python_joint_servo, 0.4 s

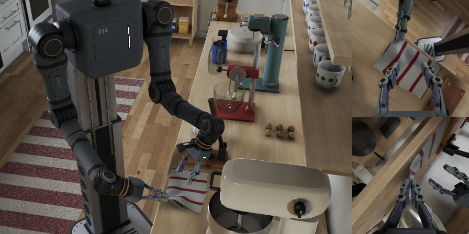R joints -5 -3 82 62 -63 -33, 457 -16 941, 34 81 -48, -31 58 76, 3. L joints 12 -8 88 14 -108 90, 446 89 987, -17 -36 -92, -98 13 13, 56. Torso joints 934. Camera 1395 -634 2078, -67 48 -57, 57 82 1
right.servo_j([-0.095, -0.044, 1.423, 1.088, -1.103, -0.568])
right.gripper.move(0.003)
left.servo_j([0.207, -0.136, 1.531, 0.252, -1.892, 1.564])
left.gripper.move(0.056)
torso.move(0.934)

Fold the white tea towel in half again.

right.servo_j([-0.129, -0.051, 1.452, 1.116, -1.081, -0.925])
right.gripper.move(0.004)
left.servo_j([0.369, -0.167, 1.325, 0.199, -1.893, 1.232])
